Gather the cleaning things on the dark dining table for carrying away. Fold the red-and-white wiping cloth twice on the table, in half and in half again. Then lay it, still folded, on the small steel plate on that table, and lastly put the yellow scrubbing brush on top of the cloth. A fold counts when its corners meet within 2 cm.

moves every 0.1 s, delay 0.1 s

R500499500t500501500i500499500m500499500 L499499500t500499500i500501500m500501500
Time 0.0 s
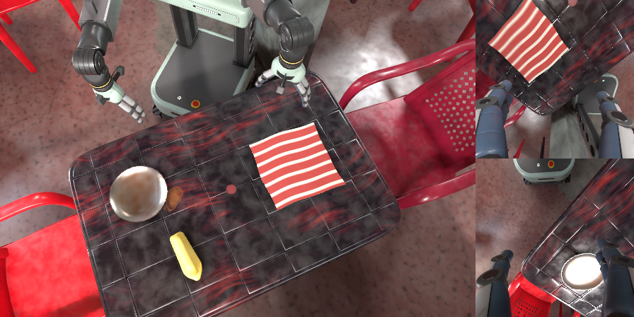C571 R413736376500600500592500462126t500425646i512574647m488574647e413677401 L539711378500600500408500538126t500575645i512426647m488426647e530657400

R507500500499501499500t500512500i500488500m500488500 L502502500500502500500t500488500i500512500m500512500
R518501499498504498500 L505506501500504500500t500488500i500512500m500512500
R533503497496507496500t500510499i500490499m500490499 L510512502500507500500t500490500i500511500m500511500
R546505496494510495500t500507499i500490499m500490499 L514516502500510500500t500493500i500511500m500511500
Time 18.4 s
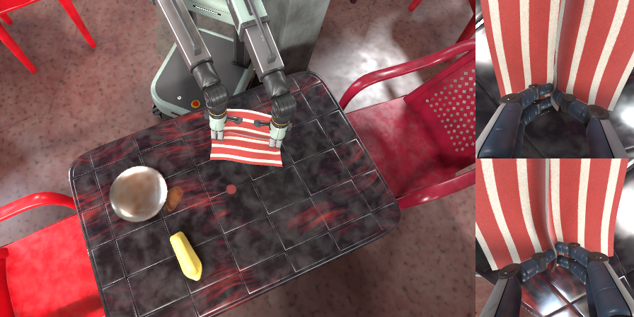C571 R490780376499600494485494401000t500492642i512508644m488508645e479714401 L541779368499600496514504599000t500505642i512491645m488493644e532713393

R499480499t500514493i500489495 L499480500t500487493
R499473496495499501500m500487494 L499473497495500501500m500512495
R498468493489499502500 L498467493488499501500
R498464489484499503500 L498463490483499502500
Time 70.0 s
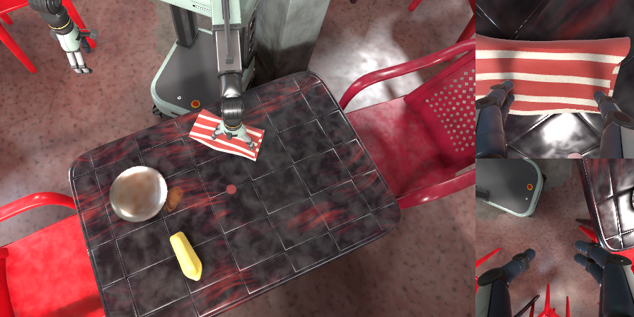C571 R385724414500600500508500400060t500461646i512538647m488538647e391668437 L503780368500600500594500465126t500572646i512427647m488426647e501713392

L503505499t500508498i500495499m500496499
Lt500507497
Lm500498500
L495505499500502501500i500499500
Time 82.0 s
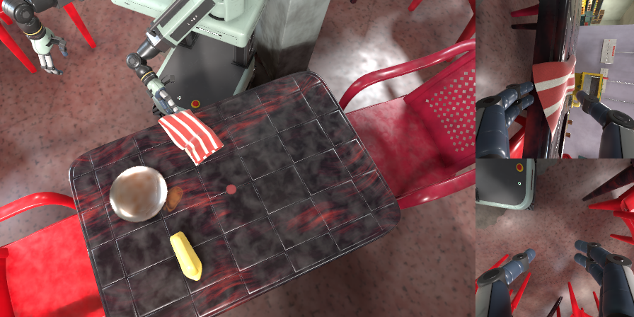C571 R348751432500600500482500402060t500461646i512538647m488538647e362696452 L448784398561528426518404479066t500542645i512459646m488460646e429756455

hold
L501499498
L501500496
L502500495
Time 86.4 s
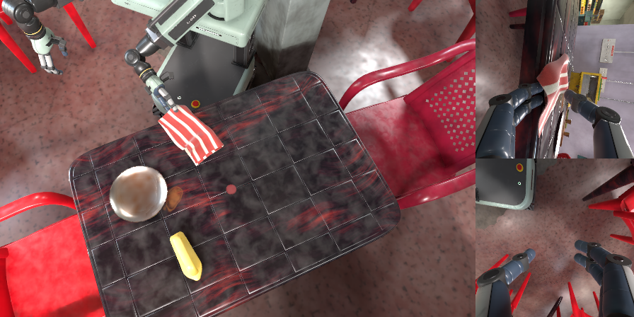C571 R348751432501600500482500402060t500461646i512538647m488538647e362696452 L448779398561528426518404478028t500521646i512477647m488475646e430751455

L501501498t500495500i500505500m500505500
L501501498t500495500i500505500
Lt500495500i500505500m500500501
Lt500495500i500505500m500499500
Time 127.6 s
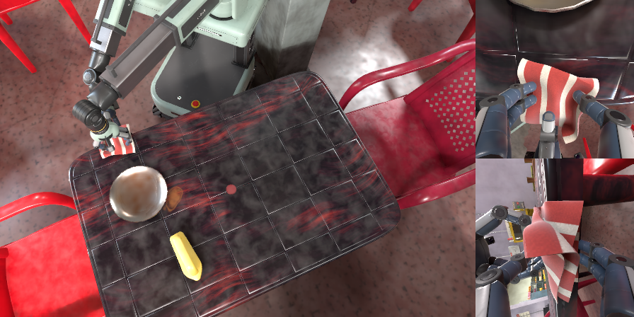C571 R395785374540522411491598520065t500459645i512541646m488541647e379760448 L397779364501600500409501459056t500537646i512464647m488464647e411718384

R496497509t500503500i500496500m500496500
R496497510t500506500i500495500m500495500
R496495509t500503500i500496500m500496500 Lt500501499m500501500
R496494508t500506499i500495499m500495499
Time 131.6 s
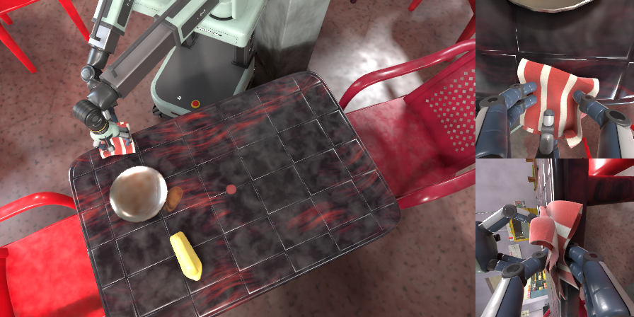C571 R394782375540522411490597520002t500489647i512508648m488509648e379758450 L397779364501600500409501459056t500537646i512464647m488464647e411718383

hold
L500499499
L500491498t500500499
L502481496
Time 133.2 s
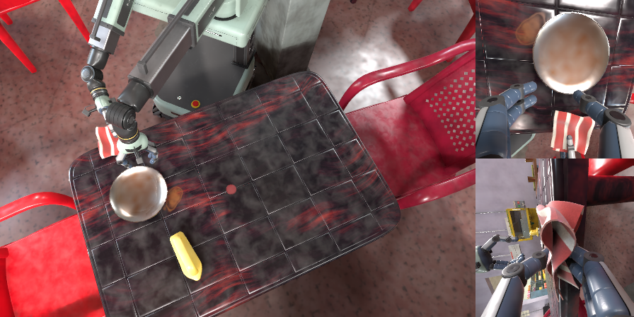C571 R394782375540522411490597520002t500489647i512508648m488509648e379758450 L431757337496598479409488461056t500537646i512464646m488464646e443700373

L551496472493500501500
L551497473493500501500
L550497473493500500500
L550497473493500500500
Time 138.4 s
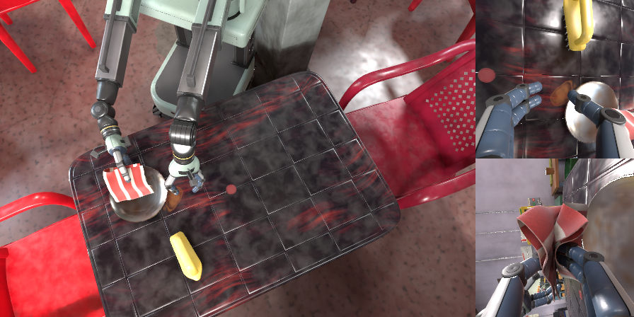C571 R420757324541514410494599513002t500489647i512507647m488509648e398743403 L463755316489593464410475465034t500526645i512475647m488475646e473701363

R505520492511500505500 L464503496502502512500t500499500i500501500m500501500
R504518495512500505500 L464503496502502512500t500495498i500505499m500504499
R502515498513500506500 L465504496502502511500t500499500i500501500m500501500
R500512501514500506500 L466505496502502510500t500495499i500504499m500504499
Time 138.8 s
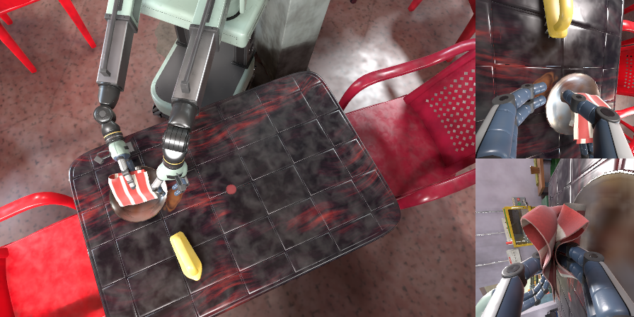C571 R421764322540527412489596525002t500489647i512507647m488509648e400742400 L451757315476591467413465466023t500520645i512481646m488479646e470703360

R499510502515500507500 L468506496502502510500t500493499i500505499m500505499
R499509502515500507500 L470507497502502510500t500498501i500503501m500504501
R498509503515500507500 L471508497501502509500t500500501i500501500m500501500
R498510504515500506500 L473510498501501507500i500500501m500501501
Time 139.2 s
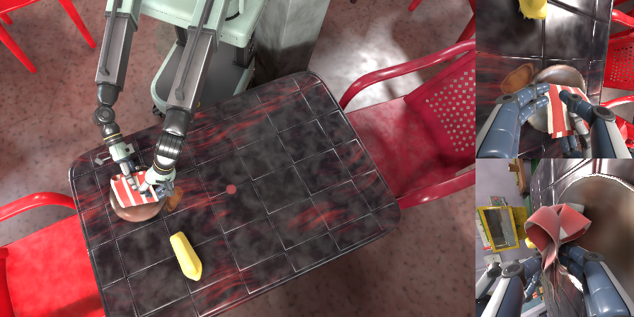C571 R421769323536548420480588544002t500489647i512508647m488509648e401736396 L438760313463588470417454467015t500516645i512484646m488484646e465708356

R497509504515500506500 L475512498501501506500
R498509504514500506500 L477513499501501506500
R498508504512500506500 L481511499501501505500
R499505504509500505500 L486509499501501504500
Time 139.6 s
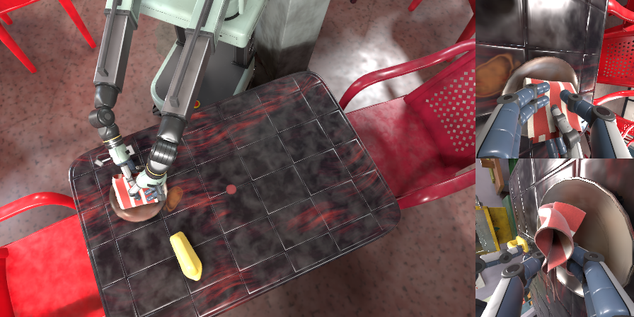C571 R420773324532564430474577558002t500490647i512508648m488509648e403731392 L429765312456585472421449467015t500516645i512484647m488484647e461713354

R499503502506500503500 L492505500
hold
hold
hold
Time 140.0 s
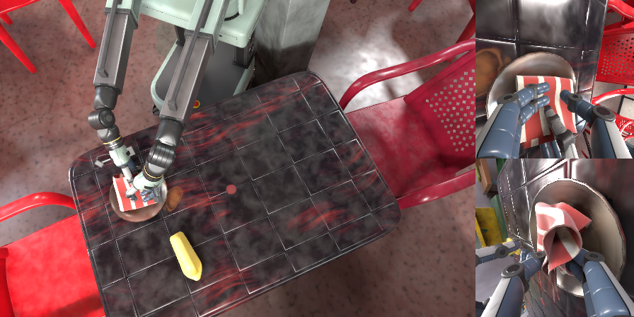C571 R420774325530568433472573562002t500490647i512508648m488509648e403730390 L427766312455585472421447467015t500516645i512484647m488484647e460715353

hold
hold
hold
L501498500
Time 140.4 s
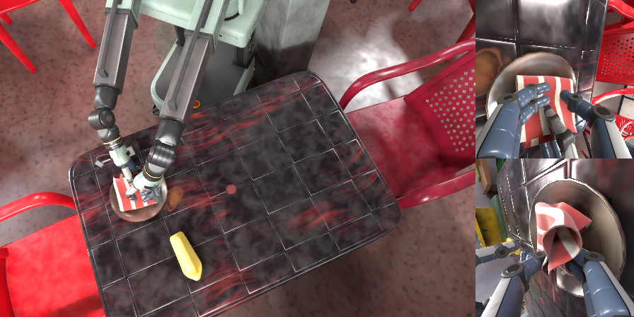C571 R420774325530568433472573562002t500490647i512508648m488509648e403730390 L427766312455585472421447468015t500516645i512484647m488484647e460715353

hold
hold
hold
L497507502
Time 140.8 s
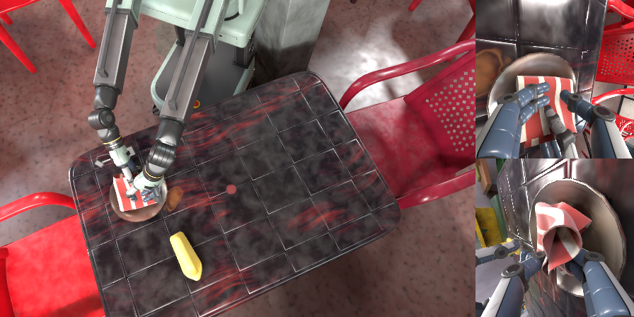C571 R420774325530568433472573562002t500490647i512508648m488509648e403730390 L427766312455585472421447468015t500516645i512484647m488484647e460714353

L494515503
L493519502
L495517501
L498514500
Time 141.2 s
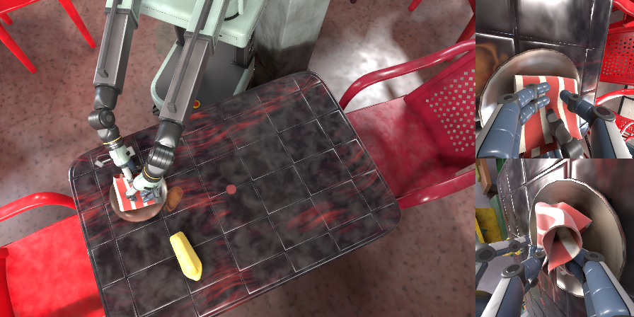C571 R420774325530568433472573562002t500490647i512508648m488509648e403730390 L425772313455585472421447468015t500516645i512484647m488484647e459720354

L500510500
L500506500
hold
hold
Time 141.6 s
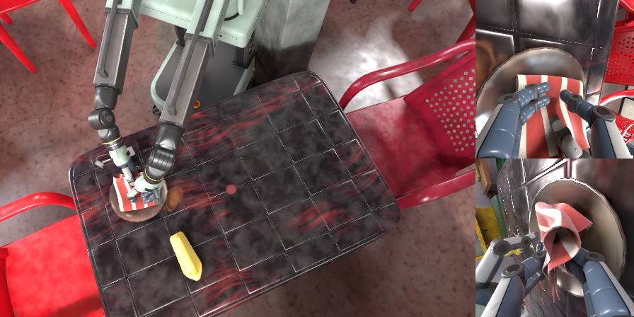C571 R420774325530568433472573562002t500490647i512508648m488509648e403730390 L425775312455585472421447468015t500516645i512485647m488485647e459722354

hold
L500500500m500499500
L501501500
L501502500
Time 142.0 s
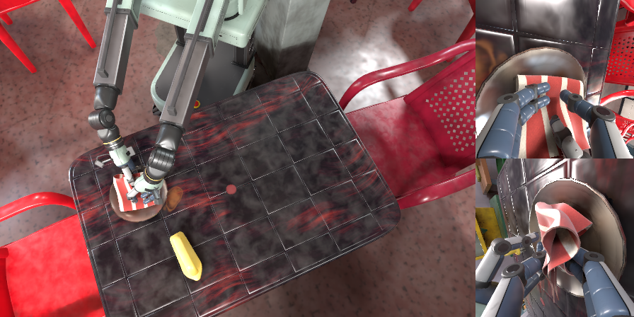C571 R420774325530568433472573562002t500490647i512508648m488509648e403730390 L425775312455585472421447467014t500516645i512485647m488485646e459722354

L501503500
L500503500i500499499
L500499500m500497501
Li500498500m500496501
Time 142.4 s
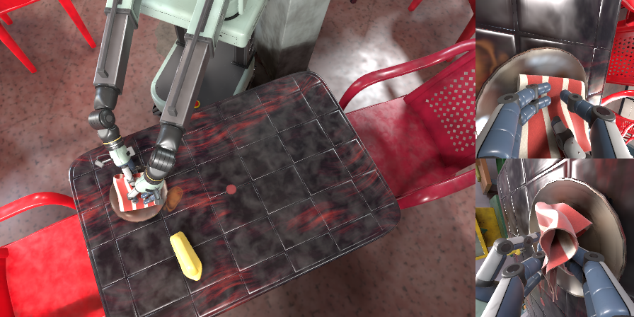C571 R420774325530568433472573562002t500490647i512508647m488509648e403730390 L425776312455585472421447467013t500516645i512486646m488487646e459723354

Lm500495502
Li500498501
hold
Li500498501m500496501
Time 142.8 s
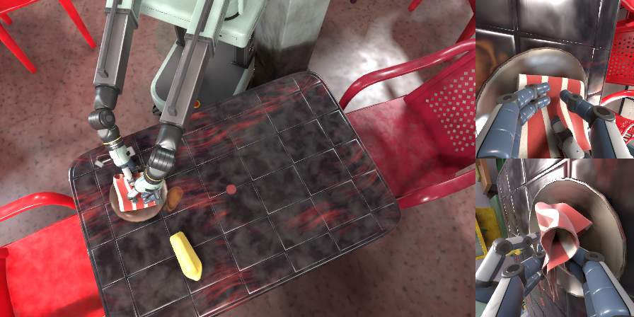C571 R420774325530568433472573562002t500490647i512508647m488509648e403730390 L425775312455585472421447467014t500516645i512485646m488486646e459722354

Lm500495501
R500497499t500511495i500492497m500492496
R501495497t500507497i500496498m500495497 Lm500495502
R502494496t500495498i500507499m500505498
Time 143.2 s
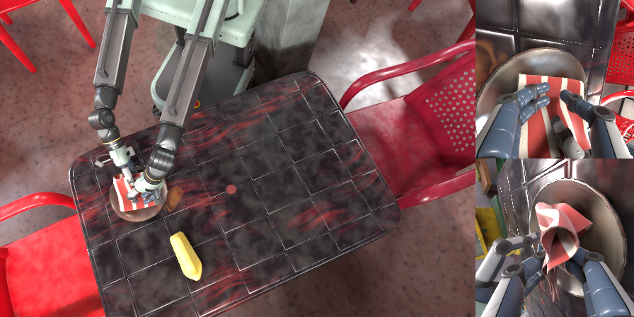C571 R420774324530568433472573562002t500490647i512508648m488510648e403730390 L425775312455585472421447467015t500516645i512484647m488485646e459722354

R501494497t500498499i500502499m500500499
R501494499t500491499i500510499m500508499
R502494500t500497500i500505500m500504500
R504494502t500494500i500507500m500507500
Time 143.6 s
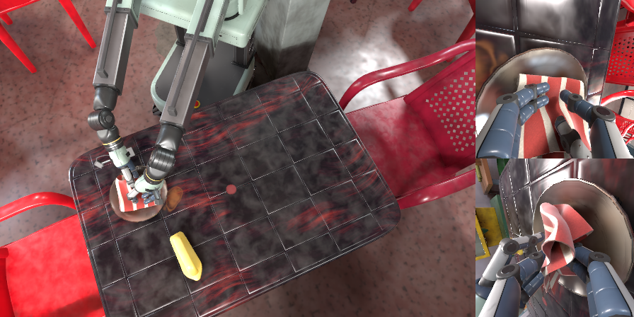C571 R420772323530568433472573562013t500484645i512514646m488514647e404728389 L425775312455585472421447467016t500516645i512484647m488483647e459722354

R506495504m500504500
R507496507i500502500
R507498509 Lm500498500
R506498511 Li500500501
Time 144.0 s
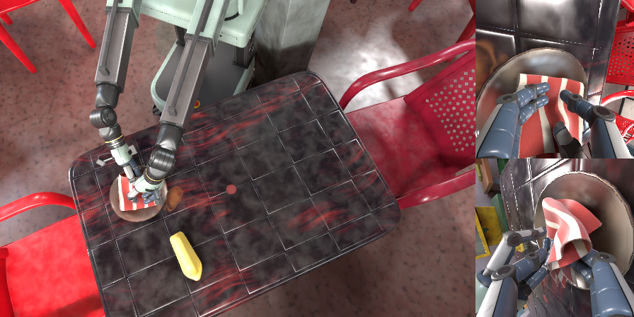C571 R423771325530568433472573562022t500480646i512519647m488519647e405727390 L425776312455585472421447467016t500516645i512484647m488483647e459723354

R505499512 Lm500499500
R503499509
hold
Lm500501500
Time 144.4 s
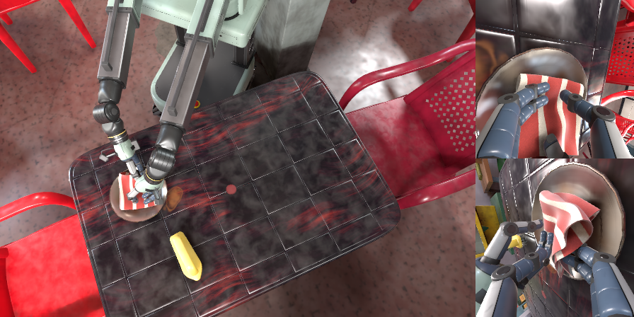C571 R424771329530568433472573562022t500480646i512519647m488519647e407727394 L425776312455585472421447467016t500516645i512484647m488483647e459723354

R500499501 Li500500499
hold
hold
L499500501m500501500
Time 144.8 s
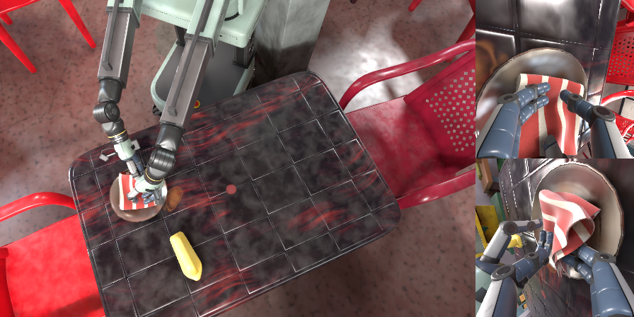C571 R424771329530568433472573562022t500480646i512519647m488519647e407727394 L425776312455585472421447467015t500516645i512485646m488484647e459723354

L500502501
R499500502
R499500503502500501500
R497501505503500501500 L499500500
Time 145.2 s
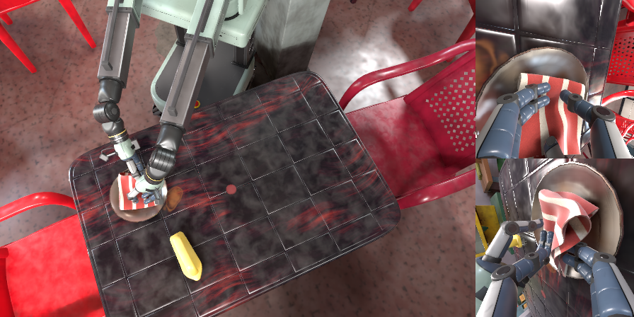C571 R424771329530569434472573563022t500480646i512519647m488519647e407727395 L425776313455585472421447468014t500516645i512485646m488485647e459723354

R495500506504500502500 Li500499501
R493501508505500502500
R492500510505500502500 Li500498501
R492500511504500502500 Lm500499500
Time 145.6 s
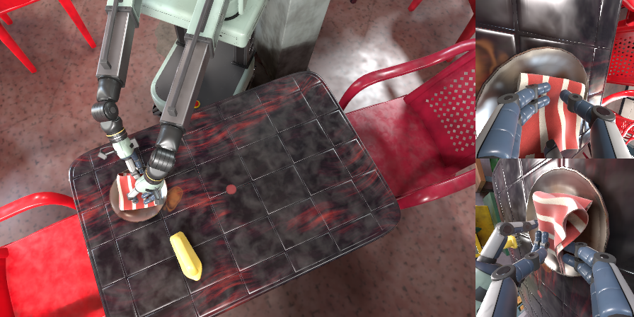C571 R422772332528573438470568567022t500480646i512519647m488519647e406725395 L425776312455585472421447467014t500516645i512486646m488485647e459723354

R493499512503500502500
R493498513
R493496515
R492492518 Li500497500
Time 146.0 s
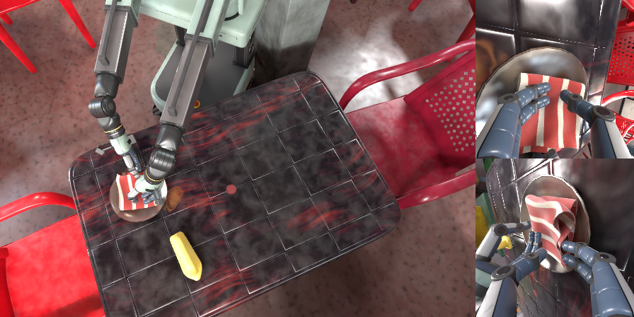C571 R419771337527575440469566568022t500480646i512519647m488519647e405724398 L425776312455585472421447467014t500516645i512485647m488485646e459723354

R491489520 Li500497501m500498501
R491486521
R491485519
R494489513
